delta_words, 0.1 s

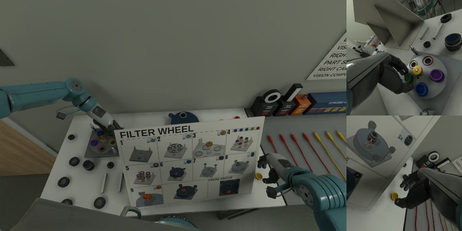R 324 569 184, 0 100 0, 13 0 99, 35, tips 15 22 125, 24 71 126, 7 72 126. L -271 581 364, -1 100 0, -94 -1 35, 35, tips 15 -22 124, 24 -71 125, 6 -73 125. Base. Head 10 52. Camera 619, 0 79 61, 100 0 0

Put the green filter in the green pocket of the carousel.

R down 10t500500500m500501500 L down 1 close 1t500500500i500500500m500501500 B500500500
